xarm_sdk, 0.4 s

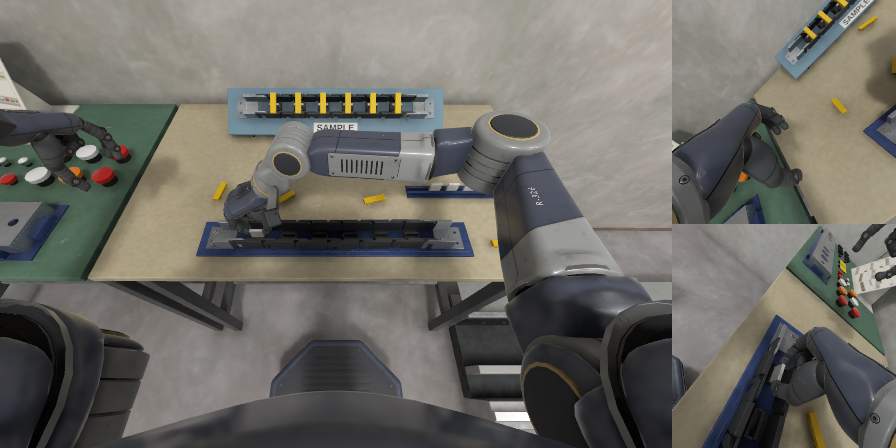R 384 179 891, -2 -1 -100, 1 100 -1, 16, tips 14 25 124, 15 68 125, 6 45 63, -10 43 56, -22 42 51. L 433 437 1032, 0 0 -100, -98 17 0, 64, tips 15 -7 125, 24 -86 126, 6 -86 126, -10 -40 66, -21 -40 59. Base. Head 0 58. Camera 102 2 1372, 53 0 -85, 0 -100 0
right.set_servo_cartesian([384.4, 179.3, 891.0, -179.2, -1.2, 179.6])
right.set_gripper_position(142)
right.move_thumb(14.2, 25.2, 124.2)
right.move_index(14.8, 67.7, 125.3)
right.move_middle(6.4, 44.9, 62.8)
right.move_ring(-10.2, 42.6, 55.8)
right.move_little(-22.1, 41.7, 50.9)
left.set_servo_cartesian([432.6, 437.0, 1031.9, 180.0, 0.1, -100.0])
left.set_gripper_position(568)
left.move_thumb(14.9, -7.3, 124.5)
left.move_index(23.8, -86.4, 125.5)
left.move_middle(6.2, -86.4, 125.8)
left.move_ring(-9.7, -40.3, 65.9)
left.move_little(-21.5, -39.5, 59.4)
base.move(0.0, 0.0, 0.0)
head.move(0.1, 58.0)

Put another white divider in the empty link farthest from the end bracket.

right.set_servo_cartesian([384.6, 179.2, 895.9, -179.2, -1.2, 179.6])
right.set_gripper_position(157)
right.move_thumb(14.3, 24.6, 124.2)
right.move_index(14.8, 69.9, 125.3)
right.move_middle(6.3, 43.3, 69.6)
right.move_ring(-10.2, 40.0, 60.4)
right.move_little(-21.6, 40.0, 54.0)
left.set_servo_cartesian([432.7, 437.2, 1031.8, 180.0, 0.0, -100.0])
left.set_gripper_position(570)
left.move_thumb(14.9, -7.5, 124.5)
left.move_index(23.8, -86.6, 125.5)
left.move_middle(6.1, -86.6, 125.9)
left.move_ring(-9.7, -40.3, 66.0)
left.move_little(-21.3, -39.5, 59.4)
head.move(-0.1, 57.9)
